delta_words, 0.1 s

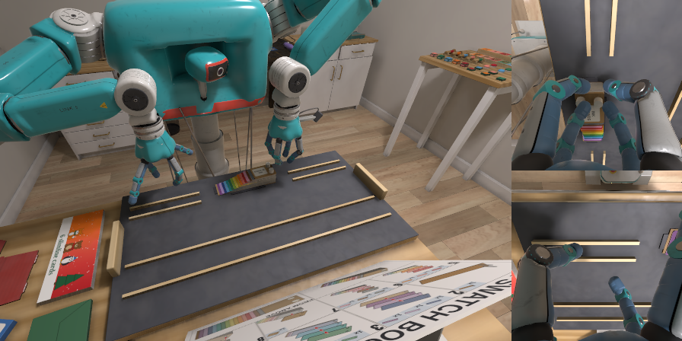R -221 393 432, 0 100 0, 89 0 -45, 45, tips 0 -29 123, 96 0 108, 0 29 123, -96 0 108. L 71 397 515, 1 100 0, 90 0 -45, 24, tips 0 19 123, 19 0 123, 0 -19 123, -19 0 123. Base. Camera 495, 0 65 76, 100 1 0

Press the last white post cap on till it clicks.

R right 0 open 1t500500500i500500500m500501499r500500500 L left 26 down 13 near 11 tipaway 0i500500501m500500500r500500500 B500500500
